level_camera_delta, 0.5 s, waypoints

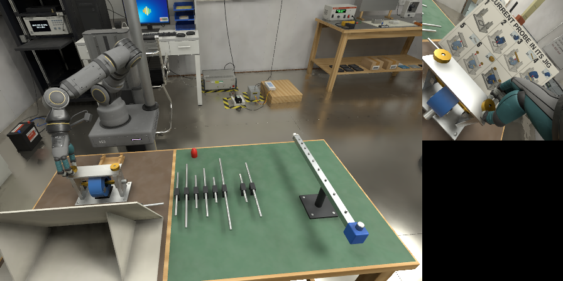R -449 505 543, 1 100 1, 12 1 -99, 21, tips 12 22 104, 18 56 105, 3 56 105. Base. Camera 637, -1 60 80, 100 2 0

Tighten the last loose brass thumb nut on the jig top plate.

R501500497500625501485t502511497i500494498m501496499 B500500500
